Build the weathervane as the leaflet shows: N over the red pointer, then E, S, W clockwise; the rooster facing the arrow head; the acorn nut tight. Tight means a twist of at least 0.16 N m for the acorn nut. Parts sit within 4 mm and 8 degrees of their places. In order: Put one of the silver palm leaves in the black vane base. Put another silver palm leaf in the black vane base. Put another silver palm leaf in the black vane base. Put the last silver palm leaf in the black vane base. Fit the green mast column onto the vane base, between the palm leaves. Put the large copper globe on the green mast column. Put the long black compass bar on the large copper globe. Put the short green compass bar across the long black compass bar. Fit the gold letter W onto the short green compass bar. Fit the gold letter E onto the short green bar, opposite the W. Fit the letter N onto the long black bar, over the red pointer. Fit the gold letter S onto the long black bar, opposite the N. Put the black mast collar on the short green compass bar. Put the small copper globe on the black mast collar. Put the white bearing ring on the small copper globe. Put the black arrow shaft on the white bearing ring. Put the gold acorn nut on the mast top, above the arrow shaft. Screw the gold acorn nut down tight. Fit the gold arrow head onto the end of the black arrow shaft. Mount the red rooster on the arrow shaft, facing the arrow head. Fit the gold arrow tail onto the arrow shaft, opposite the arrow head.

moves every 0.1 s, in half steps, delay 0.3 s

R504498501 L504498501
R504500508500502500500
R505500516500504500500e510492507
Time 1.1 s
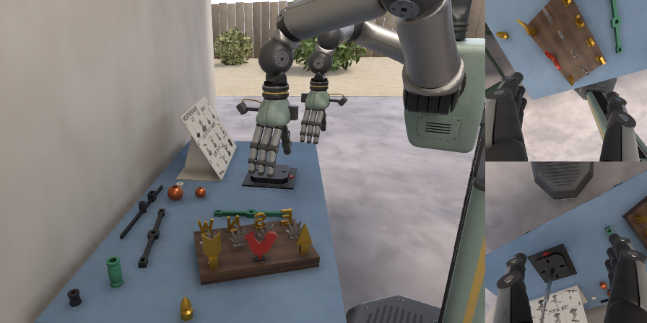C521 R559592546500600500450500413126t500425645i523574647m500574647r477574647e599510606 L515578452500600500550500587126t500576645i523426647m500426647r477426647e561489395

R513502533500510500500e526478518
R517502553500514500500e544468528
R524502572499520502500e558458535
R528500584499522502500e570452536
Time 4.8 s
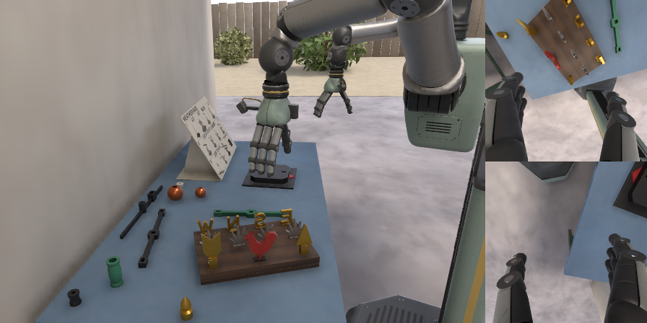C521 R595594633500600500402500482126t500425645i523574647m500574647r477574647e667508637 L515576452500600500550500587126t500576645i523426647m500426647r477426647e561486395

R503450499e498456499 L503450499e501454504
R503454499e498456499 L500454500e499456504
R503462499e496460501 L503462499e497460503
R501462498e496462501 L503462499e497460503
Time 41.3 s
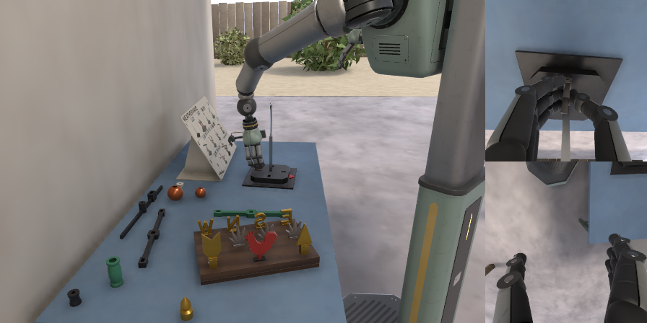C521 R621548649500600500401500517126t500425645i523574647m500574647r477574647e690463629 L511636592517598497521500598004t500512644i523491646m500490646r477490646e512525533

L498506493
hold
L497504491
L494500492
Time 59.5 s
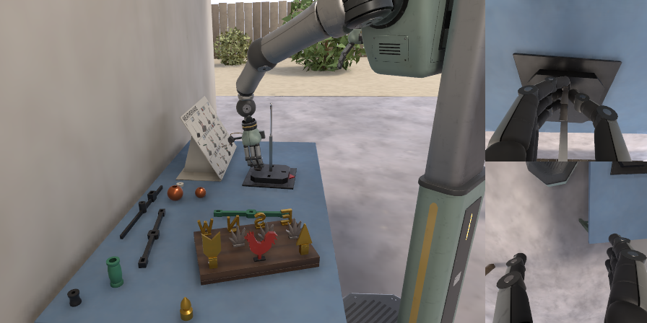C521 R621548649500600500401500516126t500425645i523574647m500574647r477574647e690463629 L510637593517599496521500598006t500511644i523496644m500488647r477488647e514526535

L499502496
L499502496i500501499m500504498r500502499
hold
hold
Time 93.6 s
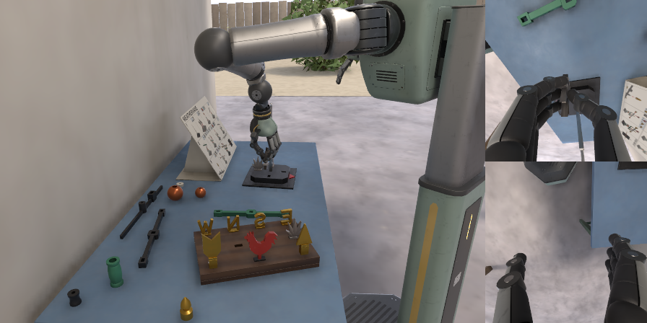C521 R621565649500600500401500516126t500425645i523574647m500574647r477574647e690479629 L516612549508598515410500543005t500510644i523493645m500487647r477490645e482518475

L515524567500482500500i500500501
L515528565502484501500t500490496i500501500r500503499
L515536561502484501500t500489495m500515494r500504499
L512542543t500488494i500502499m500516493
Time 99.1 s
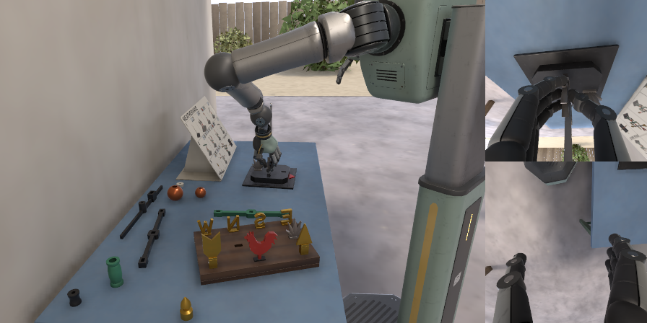C521 R621564649500600500401500516126t500425645i523574647m500574647r477574647e690479629 L520632575513593536407498538005t500510645i523493646m500488646r477491646e485532487

L501500498
L501502498500500500500
L503502499
L503502499
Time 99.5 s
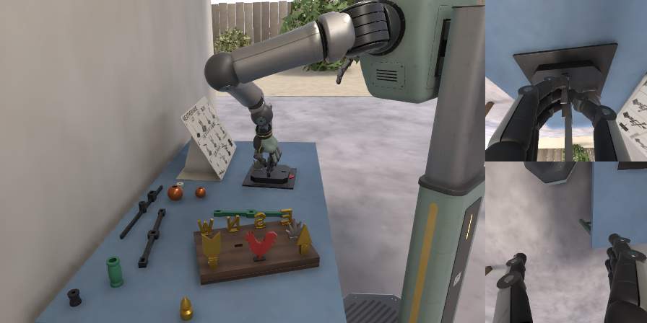C521 R621564649500600500401500516126t500425645i523574647m500574647r477574647e690479629 L520632576512593535408497539005t500510645i523493646m500488646r477491645e485532487

L501502498
L501502498
L501504498
L501506498
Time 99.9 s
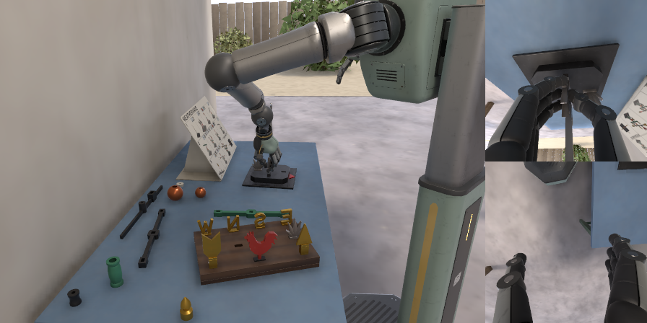C521 R621564649500600500401500516126t500425645i523574647m500574647r477574647e690479629 L521633576512593536408497538005t500510645i523493646m500488646r477491645e486532487

L499506497
L499506496
L501506496
L501506496
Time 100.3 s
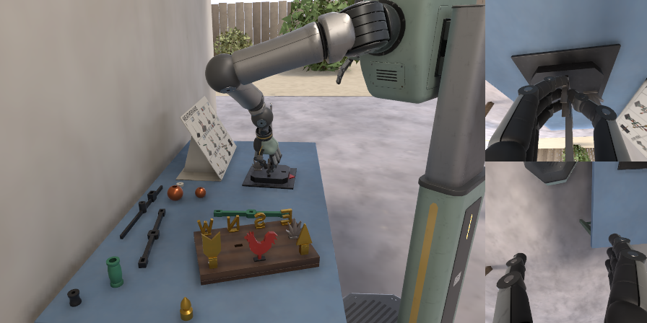C521 R621565649500600500401500516126t500425645i523574647m500574647r477574647e690479629 L520634576512593536408497538005t500510645i523493646m500488646r477491645e486533488

L501506496
hold
L499502497
L499502497
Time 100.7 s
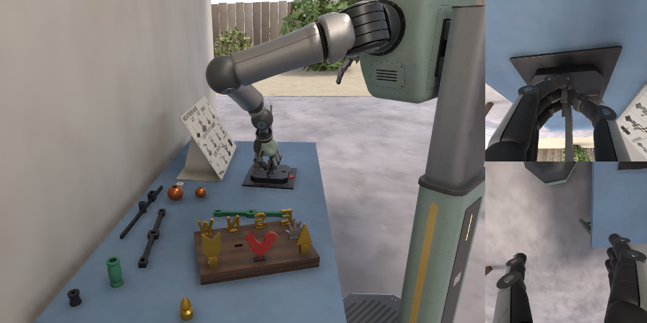C521 R621565649500600500401500516126t500425645i523574647m500574647r477574647e690479629 L521636576512593536408497538005t500510645i523493646m500488646r477491645e486534488

L501504496
L501504496
Lm500517492r500503499
L501502496
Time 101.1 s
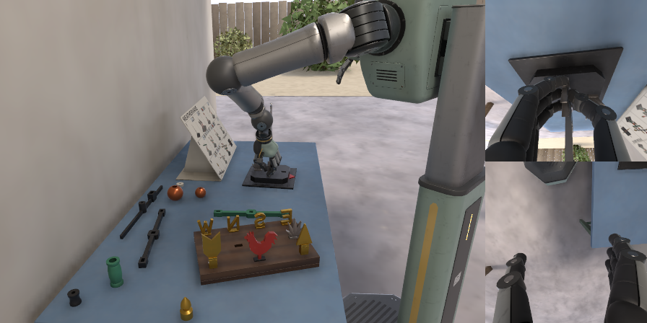C521 R621565649500600500401500516126t500425645i523574647m500574647r477574647e690479629 L521636576512593536408497538005t500510645i523493646m500488646r477491645e486534488

hold
hold
hold
hold
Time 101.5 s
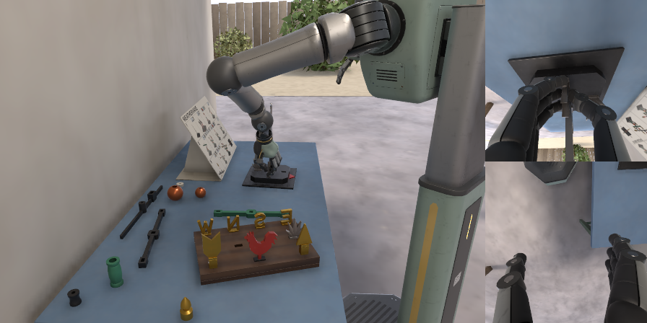C521 R621565649500600500401500516126t500425645i523574647m500574647r477574647e690479629 L521637576512593536408497538005t500510645i523494646m500488646r477491645e486534488

L501498498
hold
hold
hold
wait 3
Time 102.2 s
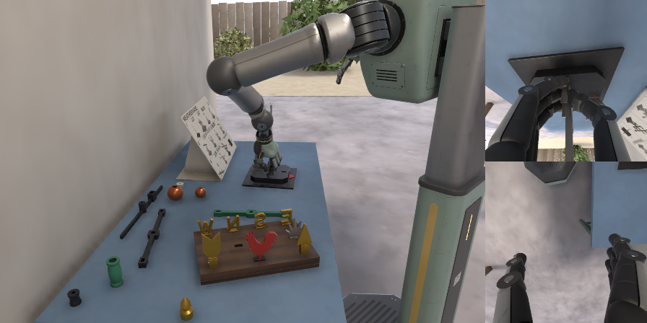C521 R621564649500600500401500516126t500425645i523574647m500574647r477574647e690479629 L521637576512593536408497538005t500510645i523494646m500488646r477491645e486534488

hold
Lt500490496i500501500m500514494r500502500
Lt500496499m500506498r500501500
Lt500501500i500499500m500499500r500500499
Lr500499500
Li500498500m500499500
Lt500501500r500499500
Lt500503500i500496500m500498500r500497500
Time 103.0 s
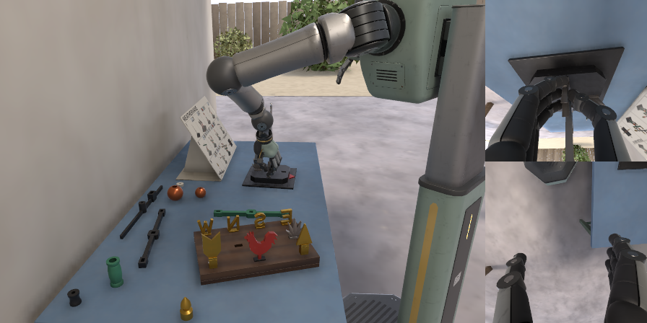C521 R621564649500600500401500516126t500425645i523574647m500574647r477574647e690479629 L521637576512593536408497538008t500512645i523493646m500487647r477490645e486534488

Lt500508499i500491500m500494499r500493500
Lt500510499i500488500m500490499r500489500
Lt500509500i500489501m500491500r500490501
Lm500495501r500494501
Lm500500501
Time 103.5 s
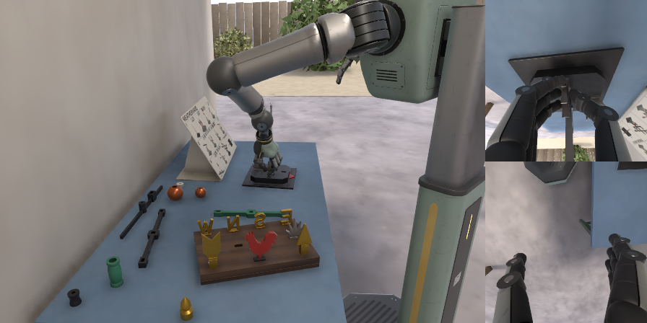C521 R621564649500600500401500516126t500425645i523574647m500574647r477574647e690479629 L521637576512593535408497538016t500516645i523487646m500483646r477486646e486534488

Li500498500m500501500
hold
hold
R501494498 L501496498
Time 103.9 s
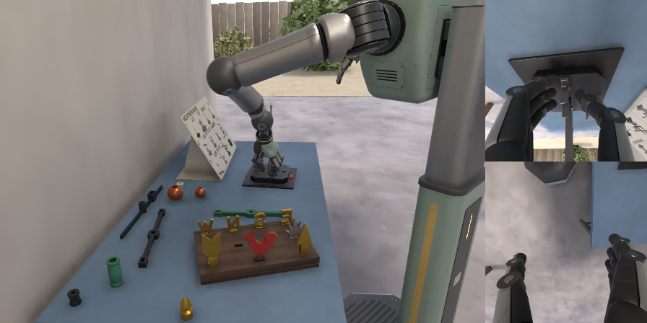C521 R621564649500600500401500516126t500425645i523574647m500574647r477574647e690479629 L521637576512593535408497538029t500523645i523478647m500477647r477478646e486534488

R501484498e496484501 L501484498e501486503
R501468496e495468503 L501466498e501468503
R501454496e495454503 L501452498e501456503
R501446496e496452501 L501448496e499454502
R501444498e496452501 L501446498e497452501
